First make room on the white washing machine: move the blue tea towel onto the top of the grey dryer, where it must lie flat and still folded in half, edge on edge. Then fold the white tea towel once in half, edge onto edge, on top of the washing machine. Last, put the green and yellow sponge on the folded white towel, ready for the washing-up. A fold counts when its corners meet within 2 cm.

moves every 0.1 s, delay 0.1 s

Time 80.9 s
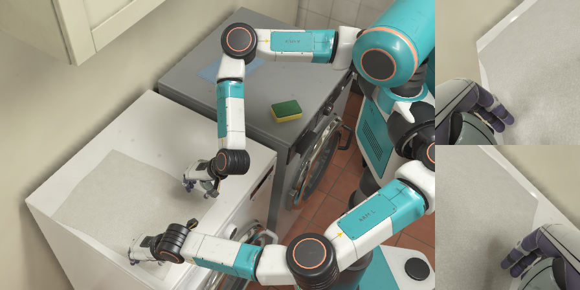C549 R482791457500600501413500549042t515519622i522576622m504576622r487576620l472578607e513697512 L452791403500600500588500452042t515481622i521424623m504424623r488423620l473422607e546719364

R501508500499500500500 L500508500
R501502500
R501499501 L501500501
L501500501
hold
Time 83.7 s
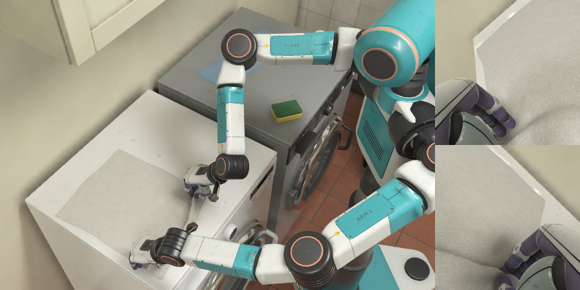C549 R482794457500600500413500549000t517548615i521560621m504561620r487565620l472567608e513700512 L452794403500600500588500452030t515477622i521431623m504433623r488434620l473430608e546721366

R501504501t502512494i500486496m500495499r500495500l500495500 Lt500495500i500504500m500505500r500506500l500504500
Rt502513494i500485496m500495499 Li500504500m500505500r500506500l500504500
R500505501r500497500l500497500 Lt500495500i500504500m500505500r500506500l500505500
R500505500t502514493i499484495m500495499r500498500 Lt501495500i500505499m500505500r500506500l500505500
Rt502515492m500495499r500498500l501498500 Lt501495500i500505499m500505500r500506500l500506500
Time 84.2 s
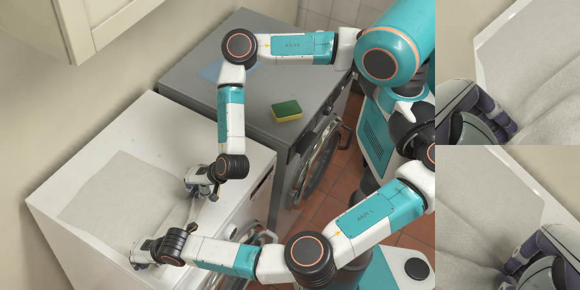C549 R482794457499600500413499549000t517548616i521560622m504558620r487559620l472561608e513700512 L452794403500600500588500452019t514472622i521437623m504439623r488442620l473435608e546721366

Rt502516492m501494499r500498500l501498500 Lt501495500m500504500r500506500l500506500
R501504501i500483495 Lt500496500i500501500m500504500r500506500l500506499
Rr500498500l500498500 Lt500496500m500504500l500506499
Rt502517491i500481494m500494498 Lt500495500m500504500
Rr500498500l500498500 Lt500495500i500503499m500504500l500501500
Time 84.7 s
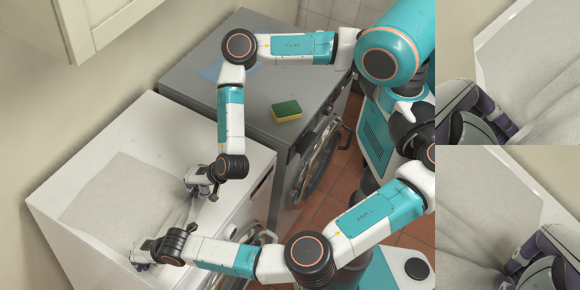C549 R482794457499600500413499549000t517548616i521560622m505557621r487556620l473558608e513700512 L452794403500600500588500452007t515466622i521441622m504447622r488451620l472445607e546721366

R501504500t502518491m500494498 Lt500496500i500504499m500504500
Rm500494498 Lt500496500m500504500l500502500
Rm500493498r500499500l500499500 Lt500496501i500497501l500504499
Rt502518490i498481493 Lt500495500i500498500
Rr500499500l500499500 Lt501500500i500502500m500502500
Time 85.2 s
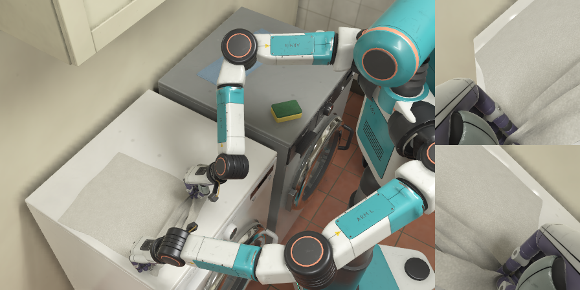C549 R482794457499600500413499549000t517548617i522560622m504556621r487554620l473556607e513700512 L452794403500600500588501452000t515462622i521444621m504451623r488452620l472448607e546721366

R501505501t502519490 L501505499i500502499
Li500498500
Li500499500
Li500503499
Li500503499
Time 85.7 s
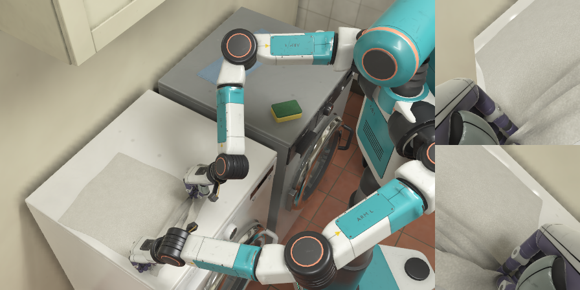C549 R482794457499600500413499549000t517549617i523560622m504555621r487553620l472555607e513700512 L452793403499600500588501452000t515463622i521442622m504452623r488452620l472450606e546721366

Li500497501
R502504501
Lt500499500
L501506499i500502500
Li500504499
L502505499i500505499
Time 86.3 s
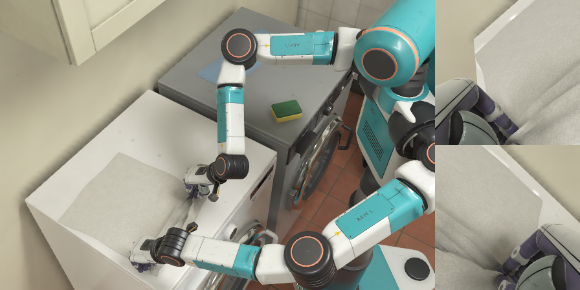C549 R482794457499600500413499549000t517549617i523560622m504556622r487553620l472555607e513700512 L452793403499600500588501452001t515463622i521441622m504452623r488452620l472450606e546721366

Li500504499
Li500503499
Li500504499
Li500504499
R501504501 Li500503499
Li500504499
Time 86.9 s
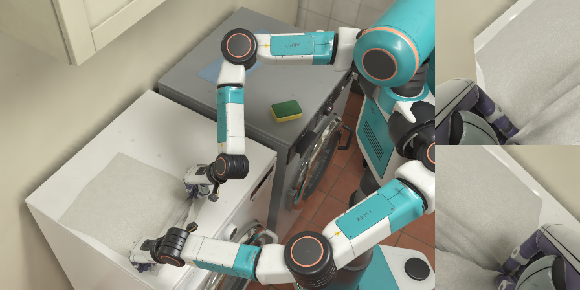C549 R482794457499600500413499549000t517549617i523560622m504555621r487553620l472555607e513700512 L452793403499600500588501452000t515463622i521447621m504452623r488452620l472450606e546721366

Lt501487495i499506498m500504498
Lt503475488i499512495m501508496
R501503501 Lt505466481i498516492m501511494
hold
R501504501
Li497517492
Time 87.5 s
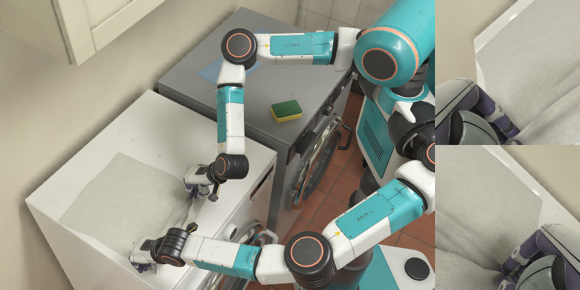C549 R482794457499600500413500549000t517549617i523560622m504555621r487553620l472555607e513700512 L452794403499600500588501452000t516460622i522448620m505452623r488452620l472450606e546721366

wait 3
L501505499
hold
hold
R501494501 L502496499
R501484501 L502486499
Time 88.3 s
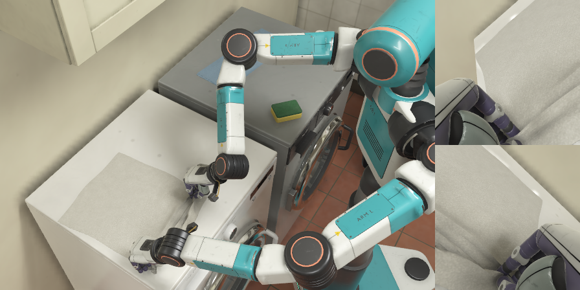C549 R482794457500600500413500549000t517549617i523560622m504556622r487553620l472555607e513699512 L452793403500600500588501452000t516460622i522448620m505452623r488452620l472450606e546721365

R500474500m501493497r500499500 L501475500
R501470500e501480506 L502470500499501499500
R501475500500500499500e501481505 L501475500
R500483500 L500483500
R501493500 L501493500
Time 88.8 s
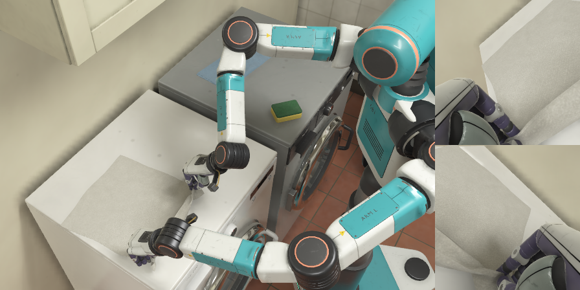C549 R482781457501600500413501549000t517549617i523561622m504556622r487552620l472555607e514691515 L453782403501600499587499451000t517460622i522448620m505452623r488452620l472450606e546714362

R500497500
hold
hold
hold
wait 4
R505490502 L504489502
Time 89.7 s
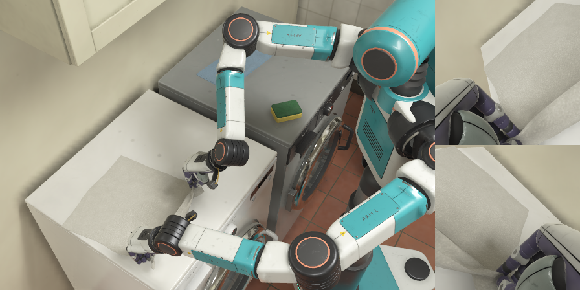C549 R482780457501600500413501549000t517549617i523561622m504556622r487552620l472555607e514691516 L453780403501600499587499451000t517460622i522448620m505452623r488452620l472450606e546714361

R510478504 L508478505
R515467507500501501500 L512467508500501501500
R518461508500502500500e506475513 L516461510500502500500e506477485
R519458508501502500500e507472513 L516457511501502500500e506474486
R519457508501502500500e508473513 L516457510501502500500
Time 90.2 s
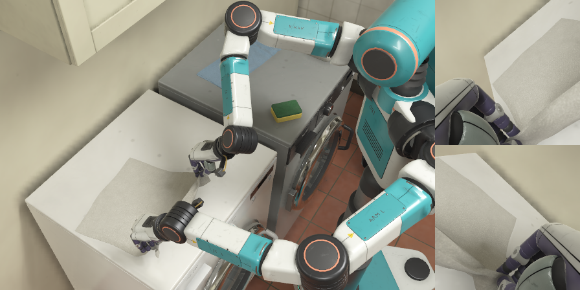C549 R489765460500600500414500550000t517549617i523561622m504556622r487552620l472555607e516680522 L458765407500600499586500450000t517460622i522448620m505452623r488452620l472450606e549704354

R519457509500502500500e509476514 L516457510500502500500
R519457509e511474514 L517457511
R519457509500502499500 L516457511500502499500
R520458508501502499500 L516457511
R519458508501502500500 L516456511501502500500
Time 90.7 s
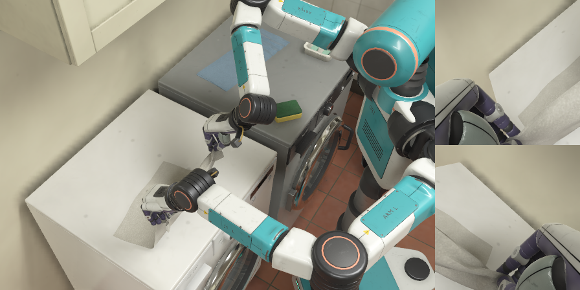C549 R499742465500600500415500553000t517549617i523561622m504556622r487552620l472555607e522667530 L467742413500600500585500447000t517460622i522448620m505452623r488452620l472450606e553692350

R519457508 L517457511
R519457508500502500500e516475511 L517457510500502500500
R519458508e520470509 L516458511
R517462508500502499500e521469507 L514462509500502499500e504479502
R515467507e519475506 L512467508
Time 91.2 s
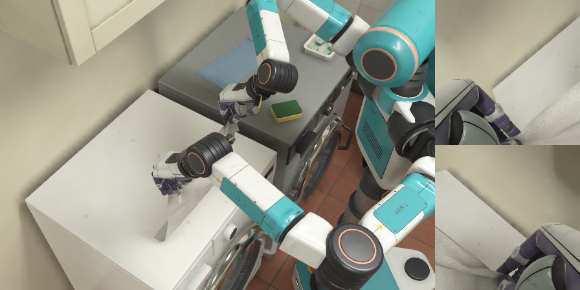C549 R510719469499600500417500555000t517549617i523561622m504556622r487552620l472555607e532652536 L475719418500600500583500444000t517460622i522448620m505452623r488452620l472450606e555681349

R511475505e517480504 L509474506500501500500
R507483503501501500500e515482501 L507483505
R504491501e509488499 L504491503
Re503495499
R500500500
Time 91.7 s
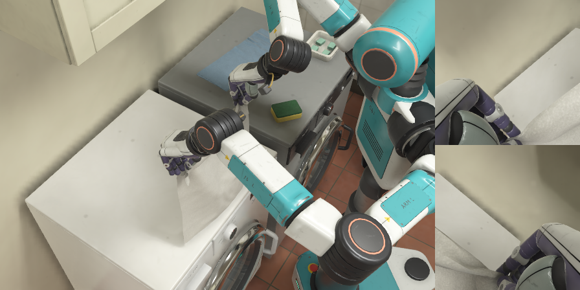C549 R514709471500600500418499557000t517549617i523561622m504556622r487552620l472555607e538645537 L479709421500600500582500443000t517460622i522448620m505452623r488452620l472450606e556677349

hold
hold
hold
hold
hold
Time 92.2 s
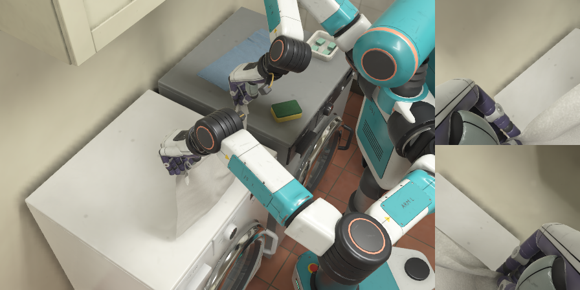C549 R514709471500600501418500557000t517549617i523561622m504556622r487552620l472555607e538645537 L479709421500600500582500443000t517460622i522448620m505452623r488452620l472450606e555677349

hold
hold
hold
hold
hold
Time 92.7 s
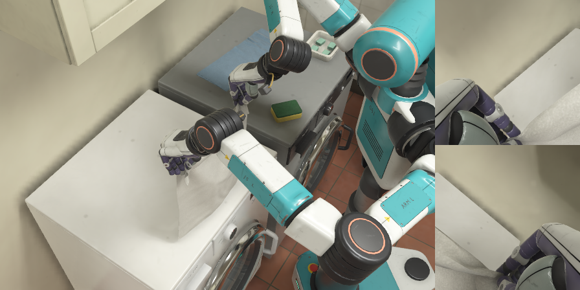C549 R514709471500600501418500557000t517549617i523561622m504556622r487552620l472555607e538645537 L479709421500600500582500443000t517460622i522448620m505452623r488452620l472450606e555677349

hold
hold
hold
hold
hold
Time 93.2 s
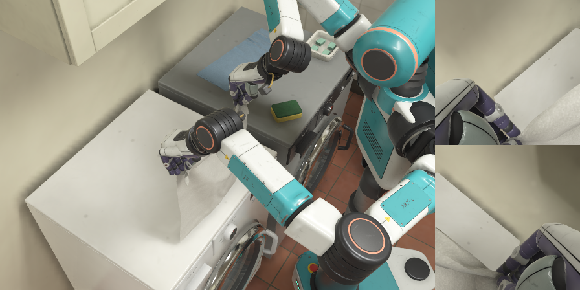C549 R514709471500600501418500557000t517549617i523561622m504556622r487552620l472555607e538645537 L479709421500600500582500443000t517460622i522448620m505452623r488452620l472450606e555677349

hold
hold
hold
hold
hold
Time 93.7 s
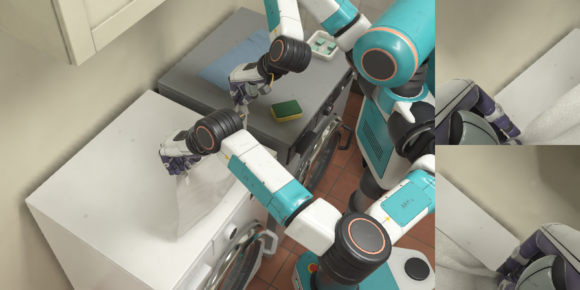C549 R514709471500600501418500557000t517549617i523561622m504556622r487552620l472555607e538645537 L479709421500600500582500443000t517460622i522448620m505452623r488452620l472450606e555677349

hold
hold
hold
hold
hold
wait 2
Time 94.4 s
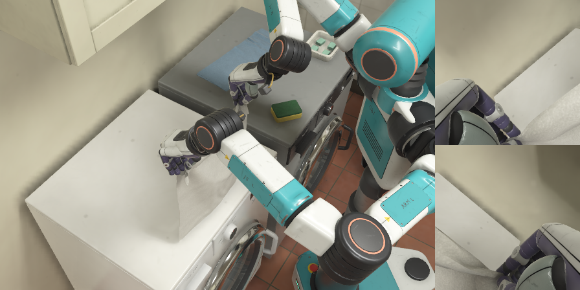C549 R514709471500600501418500557000t517549617i523561622m504556622r487552620l472555607e538645537 L479709421500600500582500443000t517460622i522448620m505452623r488452620l472450606e555677349

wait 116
R494505504501500502500 L494505504501500502500
R488511509502500504500 L487512509503500504500
R481518514504500506500 L481519513504500506500
R476522517505499507500 L477523516505500508500
R475525517504500507500 L476525517505500507500
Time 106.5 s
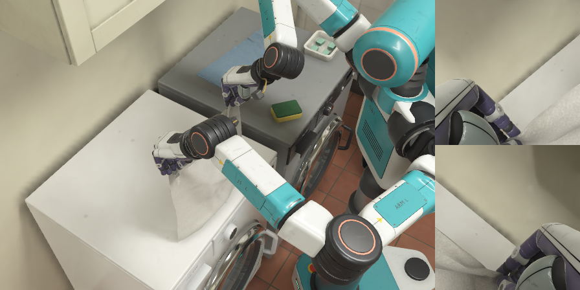C549 R506716477492600506418490556000t517549617i523561622m504556622r487552620l472555607e535649538 L471716426491599506582510444000t517460622i522448620m505452623r488452620l472450606e552683352

R476526517503500505500 L476526518503500505500
R476527517502500503500e494515508 L476527517502500503500
R476527517501500503500e495515508 L476527517502500502500
R476527517501500503500e495517508 L476527517502500503500
R477528517501500502500e495518507 L476527517
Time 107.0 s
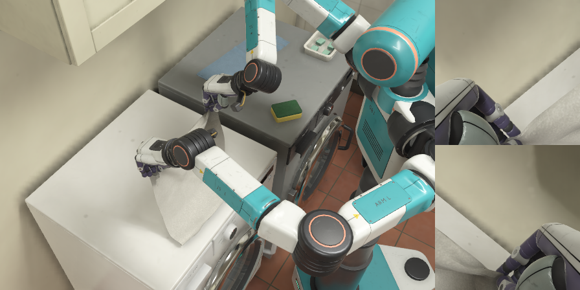C549 R492731486486598510419483556000t517549617i523561622m504556622r487552620l472555607e532658543 L457731436486598510581518444000t517460622i522448620m505452623r488452620l472450606e544692362

R476527517501500502500e494522507 L476527517501500502500
R476527516501500503500e493529511 L477527517501500503500
R477527517502500503500e494531511 L477528516501500503500
R477527517e496531511 L476527517502500503500
R476527517501500502500e497530510 L476527517
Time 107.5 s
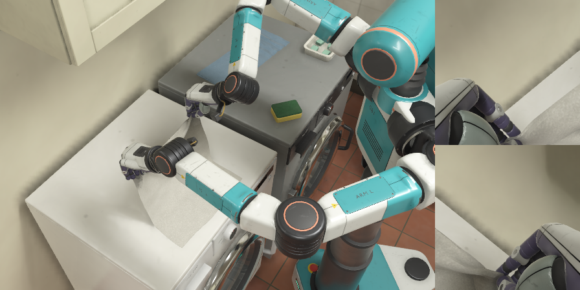C549 R479747495483598513420479555000t517549617i523561622m504556622r487552620l472555607e529673548 L444747445482598513580522444000t517460622i522448620m505452623r488452620l472450606e537702376

R476528516501500503500e497530508 L477527517501500502500
R478529515e498529507 L478528516501500502500
R483529512e499530507 L482529512
R499527501497500496500e499522503 L498528500497499496500
R516525489493500490500 L516525489493499491500
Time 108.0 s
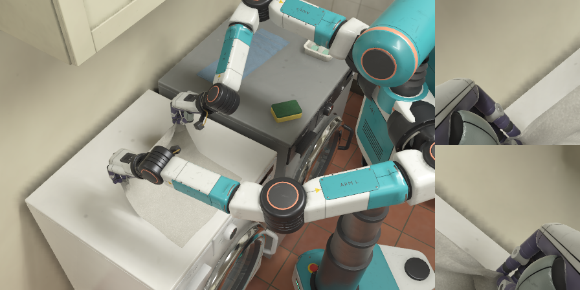C549 R470763502483598512419479556000t517549617i523561622m504556622r487552620l472555607e528688551 L435762452483598512580521444000t517460622i522448620m505452623r488452620l472450606e534711394

R526521482491500488500l500499500 L525522481491500488500
R528519481491500488500 L527519480491500488500
R526518484490500487500 L525517484491500487500
R522517485490500486500 L522516486490500486500
R518513488491500487500e501502502 L518513488491500487500
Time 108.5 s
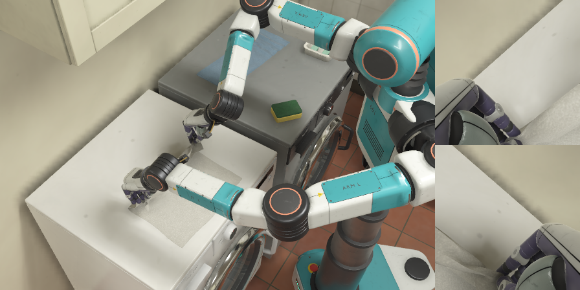C549 R484774491507600495418509557000t517549617i523560622m504556622r487552620l472554607e528692552 L449774441507600495582492443000t517460622i522448620m505452623r488452620l472450606e535710389

R515510490492500489500 L515510490492500488500
R511507493494500491500 L512507493494500491500
R508505495496500494500 L508504496496500494500
R505503497498499497500 L505502497
L502500498499500499500
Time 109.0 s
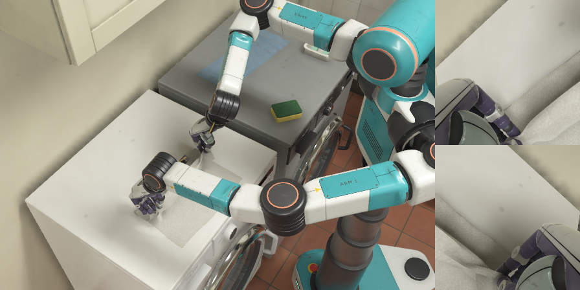C549 R490777488521597485420526555000t517549617i523560622m504556622r487552620l472554607e528693552 L455777438521597486580475445000t517459622i522448620m505452623r488452620l472450606e534710392

hold
R500499500
hold
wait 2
R504501497499501499500 L503502498499500499500
R508504494499501498500 L506504495499501498500e500497496
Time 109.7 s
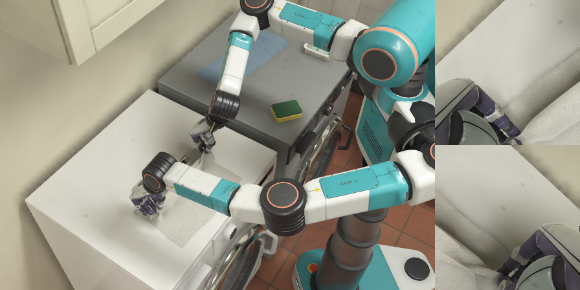C549 R490778487522596484421527555000t517549617i523560622m504556622r487552620l472554607e528694552 L455778437522596485579474445000t517459622i522448620m505452623r488452620l472450606e534710392

R511506492498501497500 L510506492498501497500
R513507490498501497500 L512506490498501497500
R514508489498501496500 L513509491498501496500
R513510490498501496500 L511511492498501496500
R506514496 L504514497
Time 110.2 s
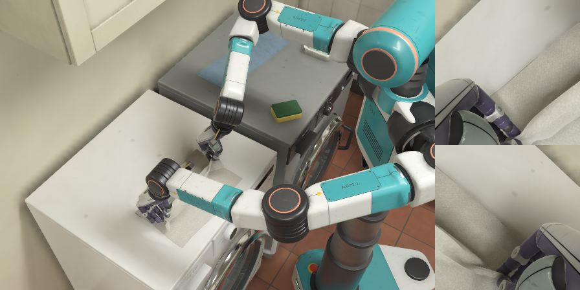C549 R496781482527594481423533555000t517549617i523560622m504556622r487552620l472554607e527696550 L461782433527595481577467445000t517459622i522448620m505452623r488452620l472450606e534710388

R499517501500501500500 L498517501
R495516504501500502500e498504497 L496516504501500502500
R495514505501500503500 L495513504502500503500
R496509503501500503500 L496509503502500503500
R497507502501500502500 L497507503501500502500
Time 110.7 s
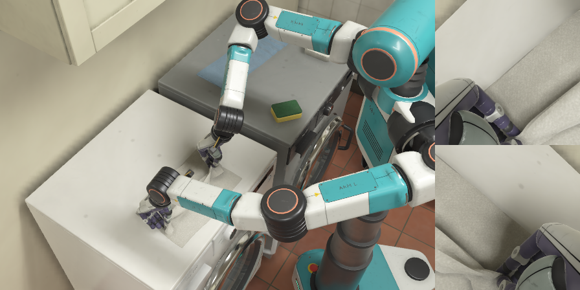C549 R495790483525595482423531556000t517549617i523560622m504556622r487552620l472554607e526699548 L459790433525595482577469444000t517459622i522448620m505452623r488452620l472450606e535715391

R498503501501500501500
hold
hold
hold
hold
R500494500 L500495500
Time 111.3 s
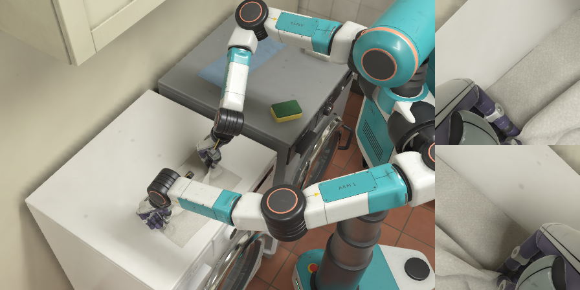C549 R494791483524596483423529556000t517549617i523560622m504556622r487552620l472554607e525700548 L459791434524596483577470444000t517459622i522448620m505452623r488452620l472450606e535716392

R500488501499500499500 L500489500499500499500
R500482501498500498500 L500482500499500498500
R500481502 L499480501499500498500
R498486503501500500500 L497486502500500501500
R495494504503500503500 L495494504502500503500
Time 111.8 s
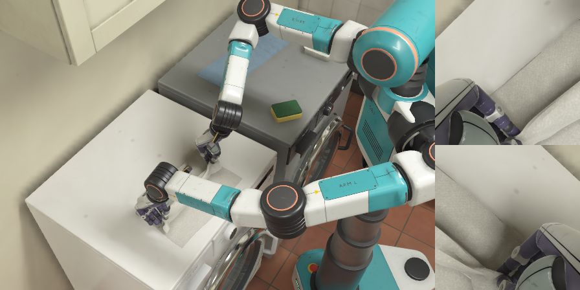C549 R494784484525595481423532556000t517549617i523560622m504556622r487552620l472554607e527697550 L458784434526595482577468444000t517459622i522448620m505452623r488452620l472450606e534713392

R492504505505500506500 L493504505505500506500
R491512506506500509500 L491512507507500509500
R492515507506500509500e495504492 L491514506507500510500
R492513506506500508500e495504492 L492513506506500508500
R494508504505500507500 L494509505504500506500
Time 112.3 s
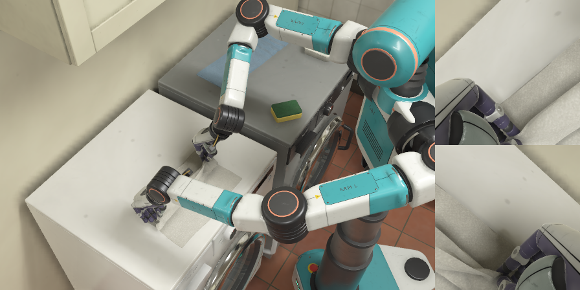C549 R489788488513599491420516558000t517549617i523560622m504556622r487552620l472554607e525699547 L453788438512599491580485442000t517459622i522448620m505452623r488452620l472450606e536718390

R496506504503500505500 L496506503503500505500
L499502502
R500500501501500501500
R500500499
R500500499
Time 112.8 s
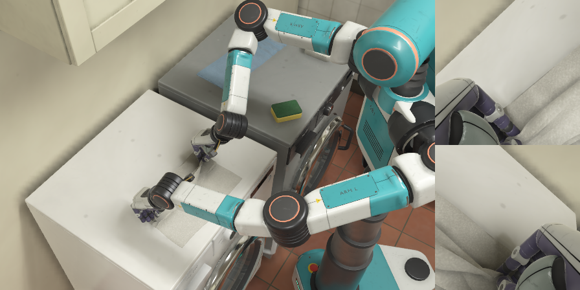C549 R488790489507600495419509559000t517549617i523560622m504556622r487552620l472554607e525700546 L452790439507600495581491441000t517459622i522448620m505452623r488452620l472450606e536720390

hold
hold
Rl500501500 Lt503470483i497517492m500510494
Rt500507496i498488497m500500499r500506501l499506501 Lt501481491i498508497m499501498r499494501l499494501
Rt498487503i499505501m500511501r500514501l499511501 Lt499503498i500492501m499484500r499483501l500487502
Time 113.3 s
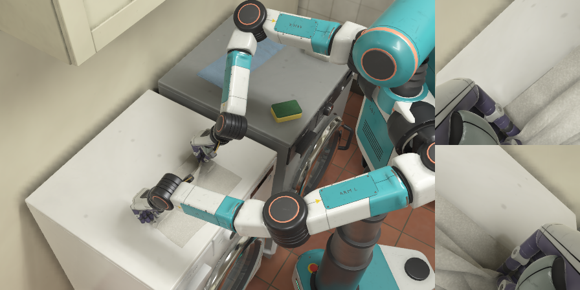C549 R487790489507600495419508558000t517549617i523561622m504556622r487553620l472555607e524700546 L451791439507600495581491442000t517459622i522447620m504452623r487451620l472449606e536720390

Rt498472505i498513501m500514501r500522500l499519500 Lt498520501i499483503m500473501r499472501l500476501
Rt498469505i498514501m500519501l501517500 Lt499524501i500481502m500478500r500481499l500479500
Rt499479502i499514500m500512500l501512499 Li499482501m500489499r501491499
Rr500505499l501507499 Lt500508500i499491500m500494499r501496498l501495500
Rt500498500i500504499
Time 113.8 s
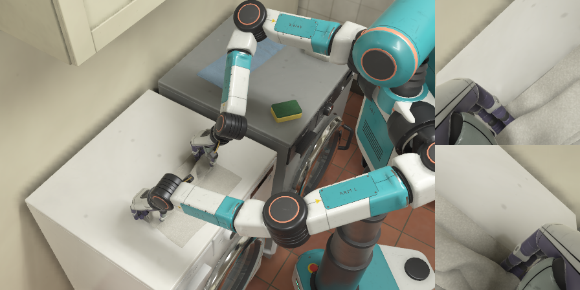C549 R487790489507600495419508558043t515519622i521577624m504576623r487575620l472577607e524700546 L451791439507600495581491442041t515481622i521425623m504427623r487427620l472424607e536720390

Lm500497500l501499500
Rt500501500i500498499 Ll500498500
Rt500501500 Lr500499500
Ll500499500
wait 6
L501500502
R502499502
